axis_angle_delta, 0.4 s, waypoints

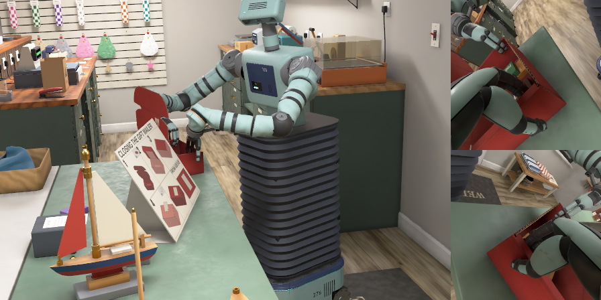R 498 -128 67, 0 0 -100, -13 99 0, 8, tips 13 26 104, 18 48 106, 4 46 105. L 529 104 68, 0 1 -100, 13 99 0, 45, tips 13 -10 105, 18 -68 105, 4 -68 105. Base. Camera 1565 1934 664, -52 -81 -26, -83 55 -4

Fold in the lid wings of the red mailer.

right position: 0.0 0.0 0.0; rotation: -0.24 0.02 0.97 0.2; gripper: 0.0; thumb: -0.4 0.9 -0.3; index: -0.1 -0.8 -0.3; middle: 0.0 -0.1 0.0
left position: 0.1 0.1 0.0; gripper: 3.1; thumb: 0.0 -0.9 0.0; index: 0.0 0.9 0.0; middle: 0.0 0.9 0.0
base: 0.0 0.0 0.0
